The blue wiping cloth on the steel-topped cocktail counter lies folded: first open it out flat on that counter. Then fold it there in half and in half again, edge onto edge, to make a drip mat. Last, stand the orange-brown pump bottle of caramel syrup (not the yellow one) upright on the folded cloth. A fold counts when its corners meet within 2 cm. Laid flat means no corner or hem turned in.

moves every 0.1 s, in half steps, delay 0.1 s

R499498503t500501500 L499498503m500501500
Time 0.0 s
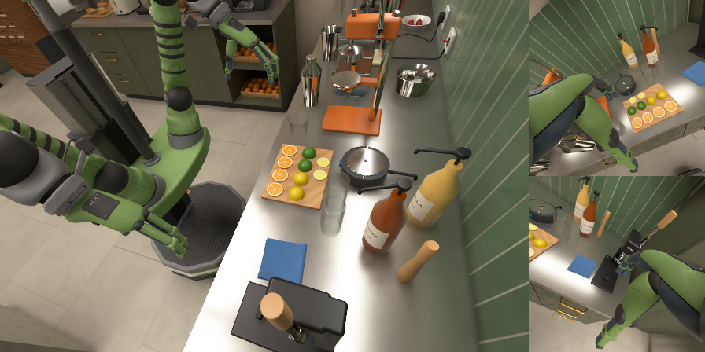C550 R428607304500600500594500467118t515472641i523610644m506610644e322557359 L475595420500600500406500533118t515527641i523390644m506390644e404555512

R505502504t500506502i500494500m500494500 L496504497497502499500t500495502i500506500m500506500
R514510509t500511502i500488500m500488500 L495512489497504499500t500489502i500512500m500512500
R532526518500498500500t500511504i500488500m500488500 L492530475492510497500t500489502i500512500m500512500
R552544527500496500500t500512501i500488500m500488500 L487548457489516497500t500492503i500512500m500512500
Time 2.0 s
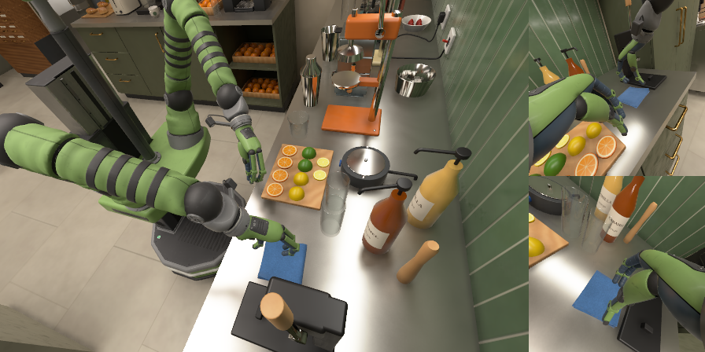C550 R483658317497600501598503483062t515502645i523579644m506580644e372568340 L469651367493590457442531575009t515473647i523449644m506449644e423562485

R523526502 L500528473491510500500t500499500i500500499m500499500
Lt500497500i500501500m500500499
Lt499499500i500497502m500499501
hold
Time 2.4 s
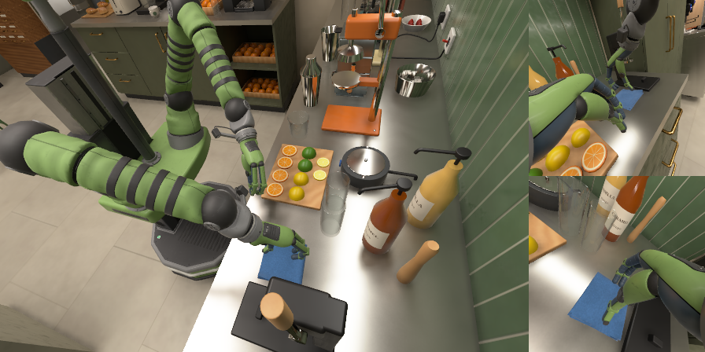C550 R486662317498600501599503484062t515502645i523579644m506580644e376570339 L468655363491588454445534576005t515469646i523449644m506449643e426564481

Li500499500
L499500503
hold
hold
R497494504
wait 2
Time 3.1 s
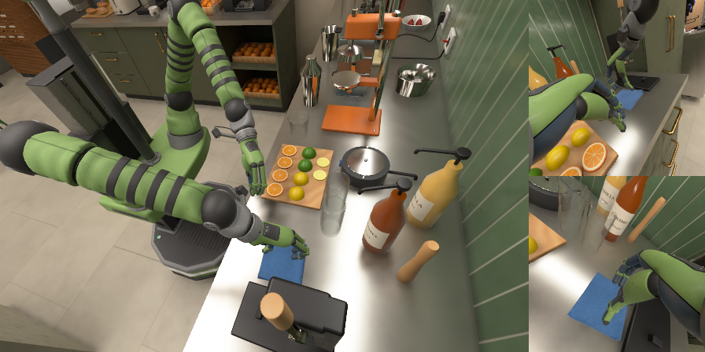C550 R486662317498600501599502484062t515502645i523579644m506580644e375570339 L469655363491588454445534576005t515469646i523449644m506449644e426564481

hold
R498500501
R498508501
R498520501499500498500
R499536503
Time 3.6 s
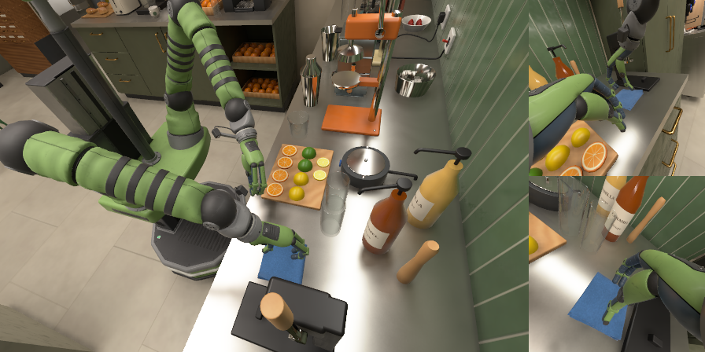C550 R486663317498600501599502484062t515502645i523579644m506580644e376571339 L469655364491588454445534576005t515469646i523449644m506449644e426564481

R497546504498500496500
R497544504
R496534502
R498524501
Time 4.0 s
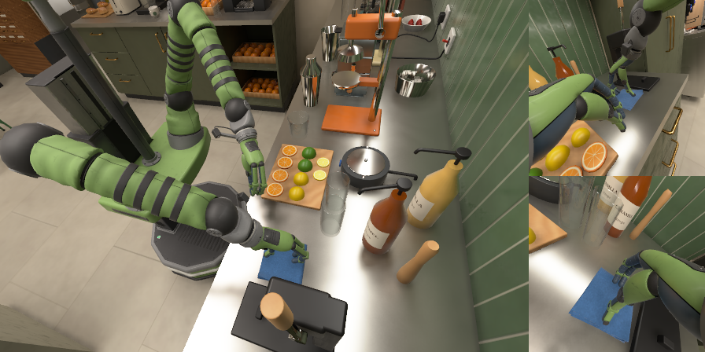C550 R486670317499600500599501484062t515502645i523579644m506580644e377572338 L469655363491588454445534576005t515469646i523449644m506449644e426564481

R498518501
R499512503
R497508504
R492502506
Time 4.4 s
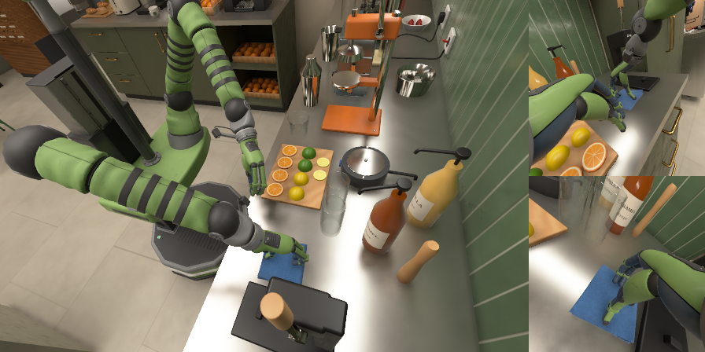C550 R486673317499600500599501484062t515502645i523579644m506580644e378572337 L469655364491588454445534576005t515469646i523449644m506449644e426564481

R485502510500498500500
R472502516
R462502522500496500500t500499500
R456502525
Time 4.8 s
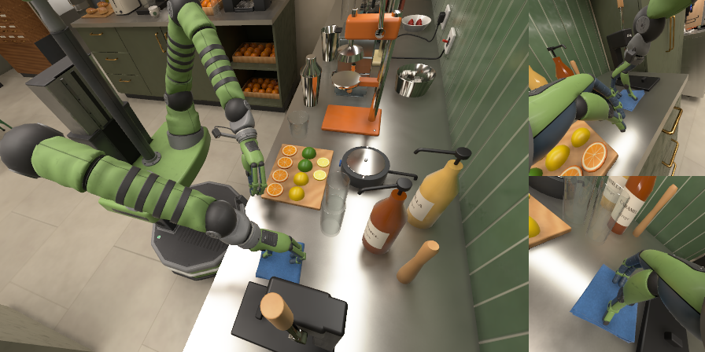C550 R483673319499600500599501485062t515502645i523580644m506580644e376571338 L469655364491588454445534576005t515469646i523449644m506449644e426564481

R455502526
R455502526500498500500
R455502526500496500500
R455502526
